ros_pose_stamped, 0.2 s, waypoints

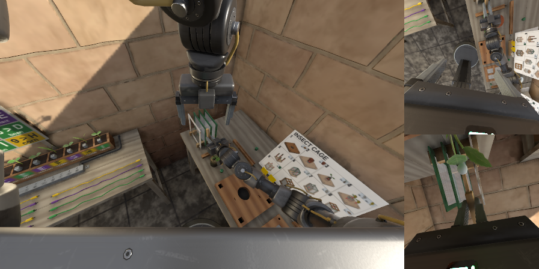R 599 -44 187, 83 42 -37, -45 89 0, 15. L 387 -9 562, 0 0 -100, 0 -100 0, 110. Base. Head 0 52. Camera 125 0 830, 62 0 -79, 0 -100 0
right_pose: {position: {x: 0.5992, y: -0.0436, z: 0.1872}, orientation: {x: -0.191, y: 0.804, z: 0.132, w: 0.548}}
right_gripper: {position: 0.0150}
left_pose: {position: {x: 0.3866, y: -0.0087, z: 0.5621}, orientation: {x: -1.000, y: 0.000, z: 0.000, w: 0.000}}
left_gripper: {position: 0.1100}
base: {forward: 0.0000, left: 0.0000, turn_left: 0.000}
head: {pan: 0.001, tilt: 0.906}

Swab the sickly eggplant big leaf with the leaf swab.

right_pose: {position: {x: 0.5923, y: -0.0446, z: 0.1900}, orientation: {x: -0.191, y: 0.804, z: 0.132, w: 0.548}}
right_gripper: {position: 0.0063}
left_pose: {position: {x: 0.3867, y: -0.0091, z: 0.5620}, orientation: {x: -1.000, y: 0.000, z: 0.000, w: 0.000}}
base: {forward: 0.0002, left: 0.0000, turn_left: 0.000}
